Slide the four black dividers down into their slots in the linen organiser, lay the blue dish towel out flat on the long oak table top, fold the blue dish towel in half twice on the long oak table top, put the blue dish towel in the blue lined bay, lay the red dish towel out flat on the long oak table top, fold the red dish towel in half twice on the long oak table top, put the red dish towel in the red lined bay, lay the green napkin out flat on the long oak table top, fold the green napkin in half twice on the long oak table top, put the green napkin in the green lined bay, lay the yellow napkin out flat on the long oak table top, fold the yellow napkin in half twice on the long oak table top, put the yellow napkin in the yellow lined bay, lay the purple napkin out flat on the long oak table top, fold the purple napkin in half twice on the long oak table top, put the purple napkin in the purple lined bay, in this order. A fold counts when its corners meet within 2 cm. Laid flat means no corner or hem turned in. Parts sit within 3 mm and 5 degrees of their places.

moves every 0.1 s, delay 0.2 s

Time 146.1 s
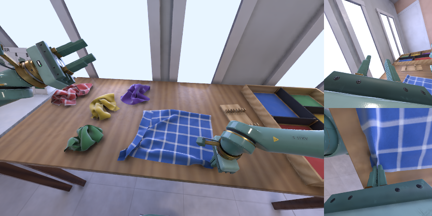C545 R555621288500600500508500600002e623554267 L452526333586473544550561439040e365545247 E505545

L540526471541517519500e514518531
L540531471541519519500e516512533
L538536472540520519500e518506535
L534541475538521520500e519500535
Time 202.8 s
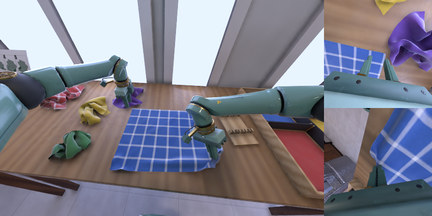C545 R555612291537582456447557563002e596538291 L455605362500600500508500600034e413540304 E505545

R500502500
R500504500
R499506500
R499507501
R498507502
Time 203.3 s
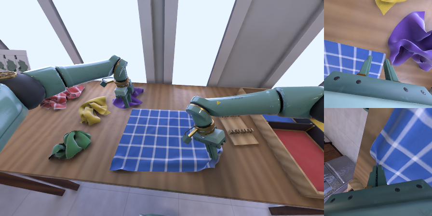C545 R555613291537582456447557563002e596539291 L455605362500600500508500600034e413540304 E505545

R497507503
R497506503
R496505503
R496505504
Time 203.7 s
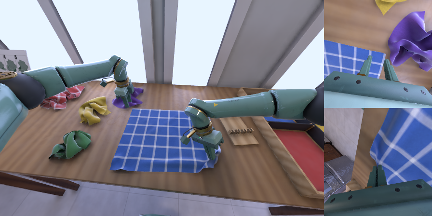C545 R554616292537582456447557563002e594541291 L455605362500600500508500600034e413540304 E505545

R496505505
R496505504501500501500
R495504504503500502500
R494503505504500502500
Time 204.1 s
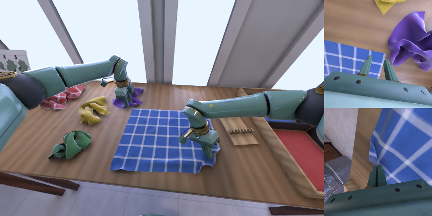C545 R552619294537582456447557562002e592543292 L455605362500600500508500600034e413540304 E505545

R494503506503500503500
R495503506503500503500
R497502504
R498501503502500501500
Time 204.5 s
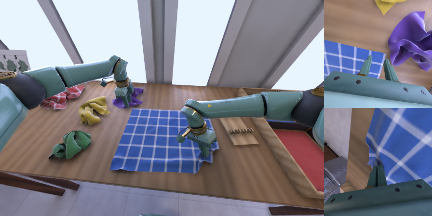C545 R550621297534585460445553565002e591544293 L455605362500600500508500600034e413540304 E505545

hold
R500500500
hold
hold
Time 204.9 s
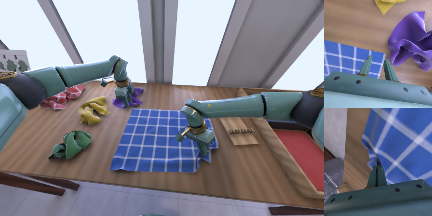C545 R549622298533587462444550566002e591544292 L455605362500600500508500600034e413540304 E505545

R500500499500500500518
hold
hold
hold
hold
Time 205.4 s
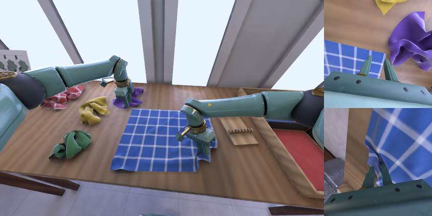C545 R549621298533587462444550566019e592544293 L455605362500600500508500600034e413540304 E505545

hold
R500501500501500501500
R500497501502500502500e507502497
R500490500505500504500
R500484498507499506500
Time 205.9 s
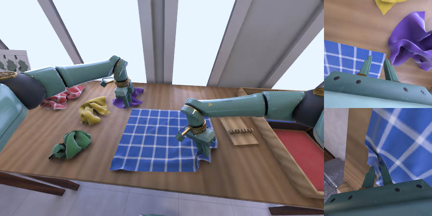C545 R549620298532587463444549567020e592544292 L455605362500600500508500600034e413540304 E505545

R501483497510500508500
R503486497512500510500
R504486497513500511500
R503486496513500511500
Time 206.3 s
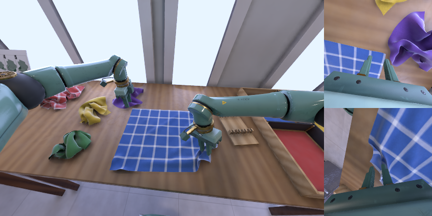C545 R549614298523594474440534572020e600542289 L455605362500600500508500600034e413540304 E505545

R502486495512500511500
R502487495511500510500
R503490496508500507500
R502494497505500505500
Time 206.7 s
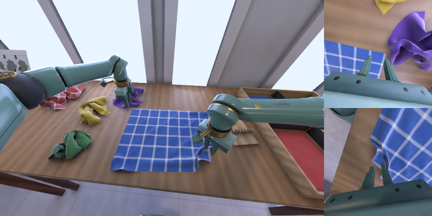C545 R550608296507600493436509576020e613540279 L455605362500600500508500600034e413540304 E505545

hold
hold
hold
R501502498500500500480
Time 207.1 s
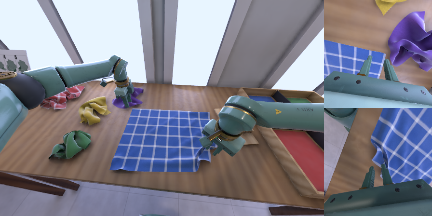C545 R551606295500600500435500576020e619540274 L455605362500600500508500600034e413540304 E505545

R502506497
R504513494
R505519492
R505521491
R505521492
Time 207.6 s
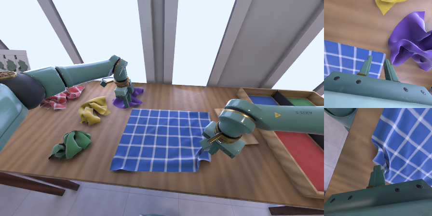C545 R552609294500600500435500576000e620542273 L455605362500600500508500600034e413540304 E505545

R503517496
R501513499
R499510501
R499509501
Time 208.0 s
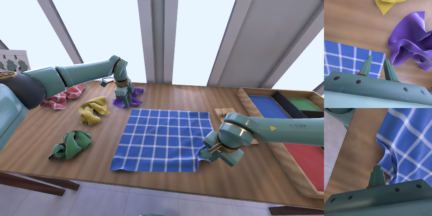C545 R553618291500600500435501576000e621547271 L455605362500600500508500600034e413540304 E505545

R499506500
R499504499
R500503500
hold
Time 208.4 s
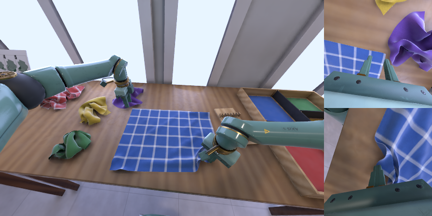C545 R553622292500600500435501576000e620549271 L455605362500600500508500600034e413540303 E505545

R500501500
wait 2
R501501498
R503501497
R506501494
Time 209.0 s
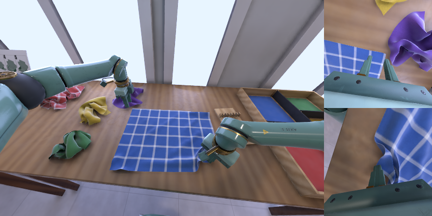C545 R553623292500600500435500576000e620549272 L455605362500600500508500600034e413540304 E505545

R508501492
R510502491
R510502490
R510502489
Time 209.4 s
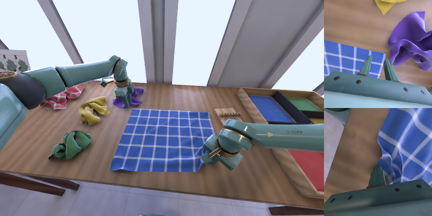C545 R555623290500600500435500576000e622549269 L455605362500600500508500600034e413540304 E505545

R510502489
R510502489
R511502490
R511502490
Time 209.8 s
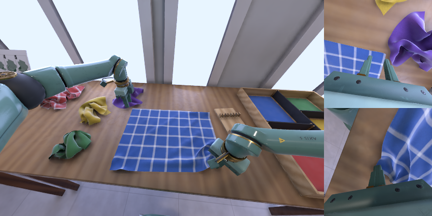C545 R559623286500600500435500576000e626549264 L455605362500600500508500600034e413540304 E505545

R510501491
R507501493
R504501495
hold
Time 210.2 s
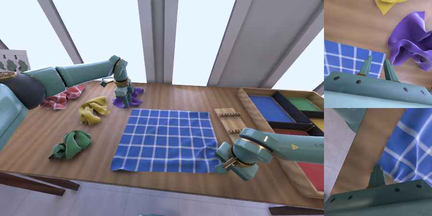C545 R563623283500600500435500576000e629548259 L455605362500600500508500600034e413540304 E505545

hold
R501501499
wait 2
R501500499
R501497499
R501493499
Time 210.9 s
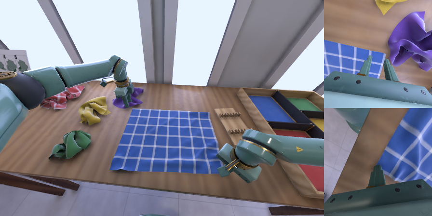C545 R564623282500600500435500576000e630548258 L455605362500600500508500600034e413540304 E505545

R500489501500501500500
R502486509500504500500
R504484518500507500500
R506483528500512500500
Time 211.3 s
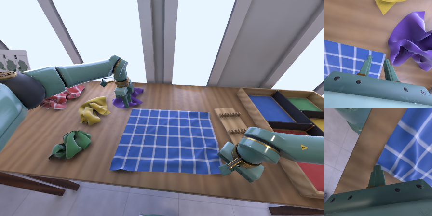C545 R565619282500600500436500577000e630547258 L455605362500600500508500600034e413540304 E505545

R507482536500515500500
R508482539500516500500
R508482539500516500500
R508482539501516500500
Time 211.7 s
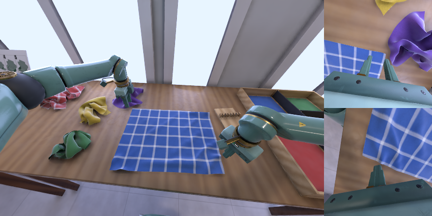C545 R567612296500600500452500588000e629543260 L455605362500600500508500600034e413540304 E505545

R508483540501516499500
R505490541500514499500
R501497544500511500500
R499501545501510500500
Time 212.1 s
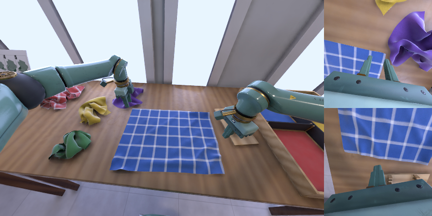C545 R571605313500600499475501597000e626540265 L455605362500600500508500600034e413540304 E505545

R499501544501510500500
R499500544501511500500
R500501545501511499500
R500502544501510499500
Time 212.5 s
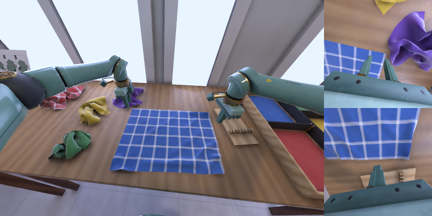C545 R571605333500600499491501600000e617541276 L455605362500600500508500600034e413540303 E505545

R501502541501509500500
R501501531502507500500
R501501519502504499500
R501501508501502499500
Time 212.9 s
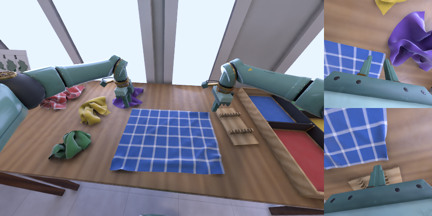C545 R571605351500600499506501600000e604541286 L455605362500600500508500600034e413540303 E505545

hold
hold
hold
R499500493500498500500
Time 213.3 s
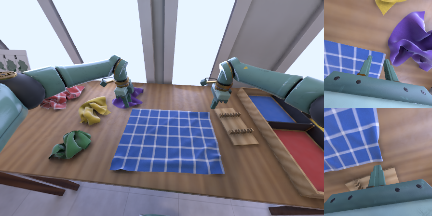C545 R571606354500600499509501600000e600542289 L455605362500600500508500600034e413540303 E505545

R498501484500497500500
R497502470500495500500
R495503459500493500500
R494503451500492500500
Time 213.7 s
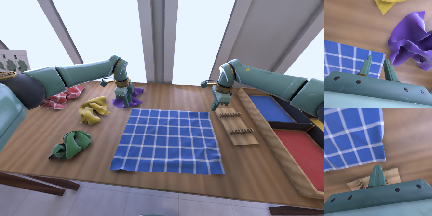C545 R570606350500600500505500600000e603542287 L455605362500600500508500600034e413540303 E505545

R494504448499492500500
R493504447499491500500
R493503447499491501500
R493503448499492501500
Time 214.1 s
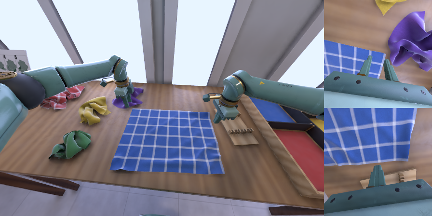C545 R568608329501600500493500600000e615542277 L455605362500600500508500600034e413540304 E505545

R493504448499492500500
R493505449499491500500
R493505450499491500500
R495509456
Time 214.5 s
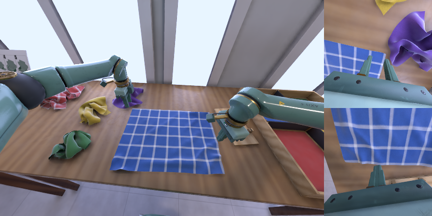C545 R565610306500600501480499598000e624543268 L455605362500600500508500600034e413540304 E505545

R497514463499498500500
R497517468
R497517472
R498516483
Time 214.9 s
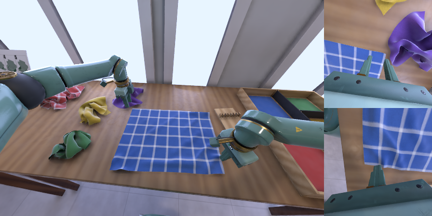C545 R563615289500600500474500596000e628545261 L455605362500600500508500600034e413540304 E505545

R499514493
R499510498
R500507500
R500505500
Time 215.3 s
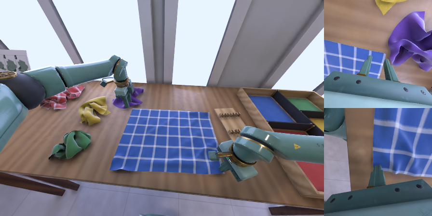C545 R562621283500600500474500596000e629549260 L455605362500600500508500600034e413540304 E505545

hold
R500501499
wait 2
R501501498
R502501496
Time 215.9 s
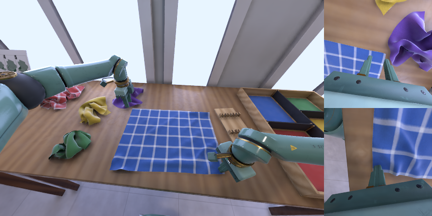C545 R562623283500600500474500596000e629550260 L455605362500600500508500600034e413540304 E505545

R504501492
R505501489
R505501488
R505501488
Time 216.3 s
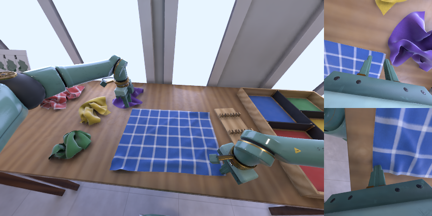C545 R563623281500600500474500596000e629550258 L455605362500600500508500600034e413540304 E505545

R504501491
R503501494
hold
R501501498
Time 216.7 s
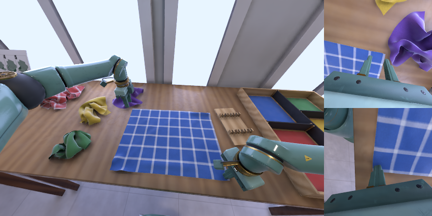C545 R565623277500600500474500596000e631550255 L455605362500600500508500600034e413540304 E505545

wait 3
R500500499 L500500500
R500497499
R500493499 L501501501
R501489502 L501502501
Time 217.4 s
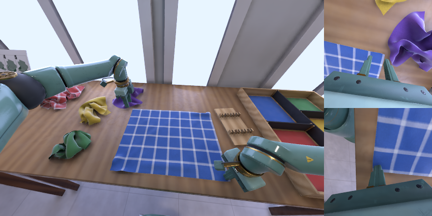C545 R565623277500600500474500596000e632550254 L455606362500600500508500600034e413540304 E505545

R502485512500502500500 L501503501
R503483524500503500500 L501503501
R505484534500505500500 L501503501
R506484540500506500500 L501503501
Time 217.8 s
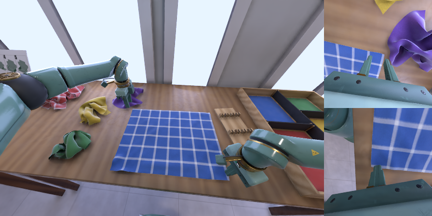C545 R566617280500600500476500597000e632548254 L455607362500600500508500600034e414541304 E505545

R506484543500506500500 L501503501
R506484544500506500500 L501503501
R506485544500506500500 L501503501
R506487544501506499500 L502502501
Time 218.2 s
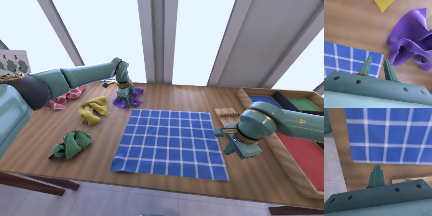C545 R568611298500600499484501599000e629544259 L456608363500600500508500600034e415542304 E505545

R503494545501506499500 L502502501
R500501546501506500500 L502502502
R499505548501506500500 L502503502
R499505548501505500500 L502502502
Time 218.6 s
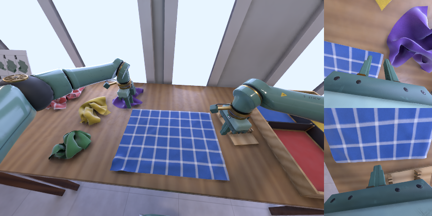C545 R570607318500600499493501600000e624542268 L456609364500600500508500600034e416543305 E505545

R499506548501505500500 L501502502
R500507548501505499500 L501502502
R501507546501505499500 L501502501
R501507542501505500500 L501502501
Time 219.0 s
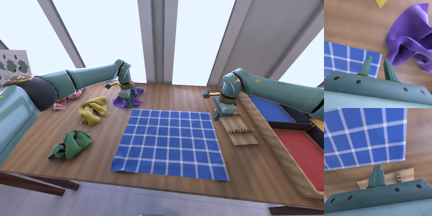C545 R569609339500600499501501600000e613543279 L457611365500600500508500600034e418543305 E505545

R501505531501504500500 L501501501
R501503519
R500501509
hold
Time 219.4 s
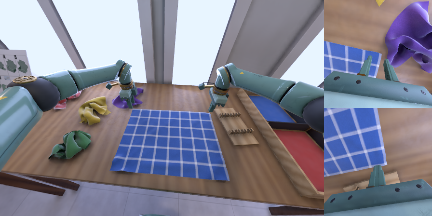C545 R570611355499600498508502600000e599545289 L458612366500600500508500600034e419544305 E505545

hold
R501500499
hold
hold
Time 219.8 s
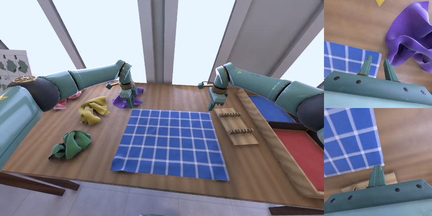C545 R570612356500600499508501600000e597545290 L458612366500600500508500600034e419544305 E505545

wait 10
R500502500500501500532 L500502500500500500503
R501505501 L500506500499500500500
R502510502499500500500 L501510500499500500495
R504513502 L501513500499500500500
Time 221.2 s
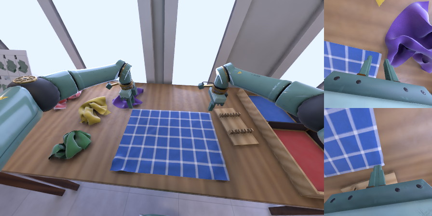C545 R570612356500600499508501600009e597546290 L458612366500600500508500600037e420544306 E505545

R504515502498500500500 L501515500498500500500
R503515503 L501515501
R503512502499500500500 L501511501
R502508501 L501508500500500500500
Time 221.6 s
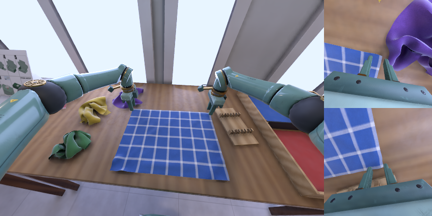C545 R571618358500600497509503600032e593549291 L458618366500600497508503600032e423548306 E505545

R501506500 L500505499
R500505500 L499504499
R500503500 L499503500
L500502500
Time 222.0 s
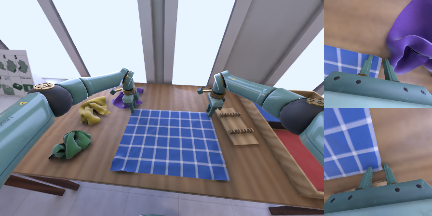C545 R572622358500600496508504600032e591551292 L458622366500600496508504600032e425550306 E505545

R500501499
hold
hold
R500501500500500500497 L500502500500500500497
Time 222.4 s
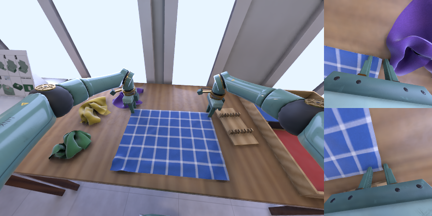C545 R572623358500600496509504600032e591552292 L458623366500600497508503600032e425551306 E505545

L500502500500500500496
R500501500500500500497 L500502500500500500497
hold
R500501500500500500497 L500502500500500501497
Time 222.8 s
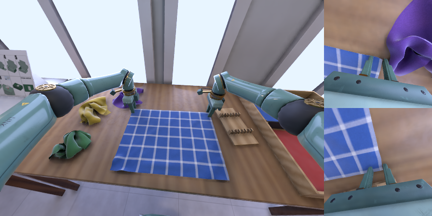C545 R572623359500600496509504600026e590552292 L458623366500600496508504600027e425551307 E505545

hold
R500501500500500500497 L500502500500500500497
hold
R500501500500500500497 L500502500500500500497
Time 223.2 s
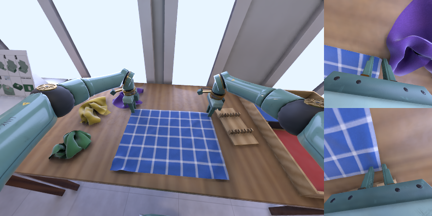C545 R572623358500600496509504600022e590552292 L458623366500600496508504600022e426551307 E505545

hold
R500501500500500500497 L500502499501501500497
hold
R500501499501500499497 L500502499500500500497
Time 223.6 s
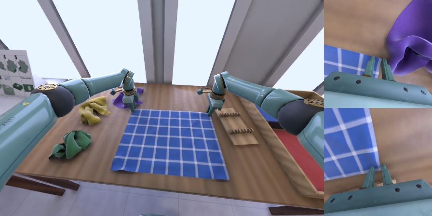C545 R572623359499600496509504600018e590552292 L458623367500600496508504600018e426551307 E505545

hold
R500501499500500500500 L500502499500500500497
hold
L500502499500500500497
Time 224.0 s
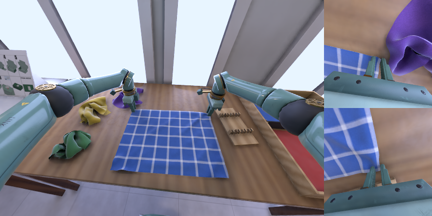C545 R572623358500600497509503600016e591552292 L458623367500600497508503600014e425551306 E505545

hold
R500501500
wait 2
R500501500500500500492 L499502499499500501494
R500501500500500500492 L499502499499500501494
R500501500500500500492
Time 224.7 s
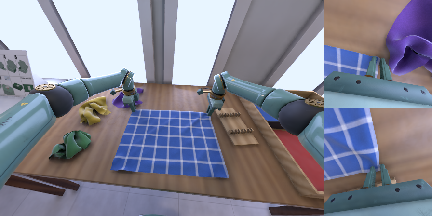C545 R572623359500600496509504600016e591552292 L458623367500600497508503600012e425551306 E505545

L499504499500500500500
hold
R500502500500500500494
R501503499500500499495
